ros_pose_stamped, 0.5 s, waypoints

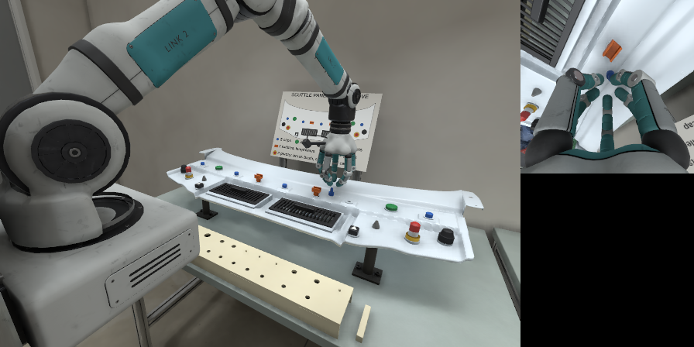R 680 -167 213, 0 0 -100, 96 -29 0, 26, tips 0 -22 146, 20 -7 147, 12 17 147, -12 17 146, -20 -7 146. Base. Camera -66 -357 485, 80 50 -33, 53 -85 1
pose: {position: {x: 0.6796, y: -0.1673, z: 0.2129}, orientation: {x: 0.803, y: 0.595, z: 0.001, w: 0.001}}
gripper: {position: 0.0265}
thumb: {thumb_x: 0.0000, thumb_y: -0.0217, thumb_z: 0.1463}
index: {index_x: 0.0201, index_y: -0.0066, index_z: 0.1466}
middle: {middle_x: 0.0123, middle_y: 0.0169, middle_z: 0.1467}
ring: {ring_x: -0.0122, ring_y: 0.0173, ring_z: 0.1463}
little: {little_x: -0.0201, little_y: -0.0065, little_z: 0.1464}
base: {forward: 0.0000, left: 0.0000, turn_left: 0.000}

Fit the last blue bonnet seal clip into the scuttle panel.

pose: {position: {x: 0.6829, y: -0.1599, z: 0.2091}, orientation: {x: 0.811, y: 0.585, z: 0.000, w: 0.001}}
gripper: {position: 0.0270}
thumb: {thumb_x: 0.0000, thumb_y: -0.0218, thumb_z: 0.1463}
index: {index_x: 0.0209, index_y: -0.0070, index_z: 0.1466}
middle: {middle_x: 0.0131, middle_y: 0.0173, middle_z: 0.1460}
ring: {ring_x: -0.0122, ring_y: 0.0175, ring_z: 0.1462}
little: {little_x: -0.0204, little_y: -0.0063, little_z: 0.1461}
